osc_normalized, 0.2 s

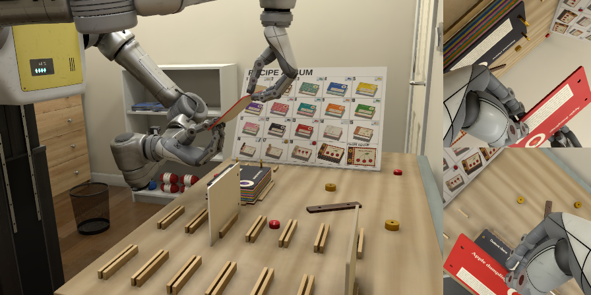R 654 36 1091, -67 0 -74, 74 12 -67, 3, tips 17 40 134, 25 60 136, 7 58 135, -12 55 131. L 568 10 1016, 73 1 68, -68 -13 73, 0, tips 17 -42 134, 25 -57 136, 6 -56 134, -11 -53 131. Base. Camera 912 -821 1198, -36 90 -25, 93 36 -4

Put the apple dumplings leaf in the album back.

[0.014, -0.207, -0.046, -0.012, -0.195, -0.014, 0.59, -0.013, -0.052, -0.003, 0.000, 0.050, 0.000, 0.000, 0.063, 0.000, 0.000, 0.056, 0.000, -0.011, -0.023, -0.067, -0.017, 0.175, -0.014, 1.00, 0.000, 0.000, 0.000, 0.000, 0.000, 0.000, 0.000, 0.000, 0.000, 0.000, 0.000, 0.000, 0.000, 0.000, 0.000]
